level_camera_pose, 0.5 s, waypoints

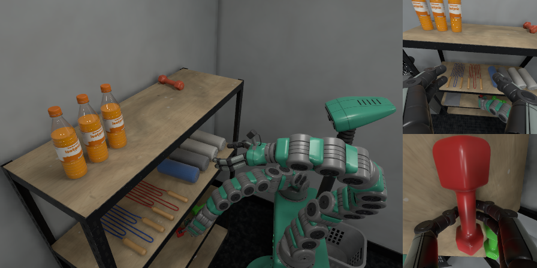R -86 1466 1051, -18 79 59, -40 -60 69, 21, tips 0 -24 145, 12 14 146, -12 15 146. L 77 526 656, -82 38 44, 47 0 88, 84, tips 0 51 145, 12 -50 147, -12 -50 147. Camera 2061, 0 56 83, 100 0 0
R478866513482579559460440569021t500500500i500500500m500500500 L519631414418538544547500588084t500500500i500500500m500500500

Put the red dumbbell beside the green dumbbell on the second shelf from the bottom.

R478867513482579559460440569020t500499499i500501500m500502500
